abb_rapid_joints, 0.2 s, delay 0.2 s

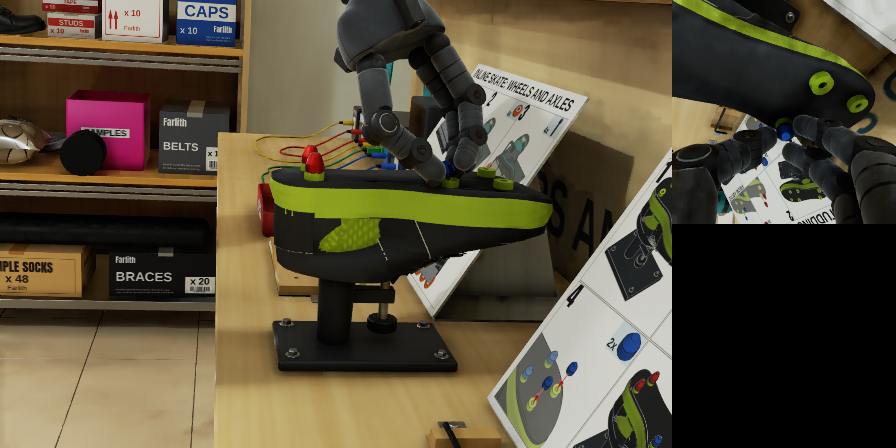R joints 158 17 -131 117 -72 25 145, 691 -169 212, 41 -36 -84, 86 47 21, 9, tips 0 -18 176, 15 18 178, -15 9 178. Torso joints 326. Base. Camera 473 -968 359, 14 96 -26, 99 -13 7
MoveAbsJ [158.4,16.5,-131.4,117.3,-72.0,24.6,144.6], vmax, fine, tool0;
g_MoveTo 9.3;
Set_thumb [0.0,-18.3,176.5];
Set_index [15.2,17.9,178.2];
Set_middle [-15.2,9.2,178.1];
Set_torso [325.7];
Set_base [0.0,0.0,0.0];

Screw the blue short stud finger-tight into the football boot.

g_MoveTo 0.0;
Set_thumb [0.0,-12.3,174.5];
Set_index [15.2,12.9,176.2];
Set_middle [-15.2,8.3,176.9];
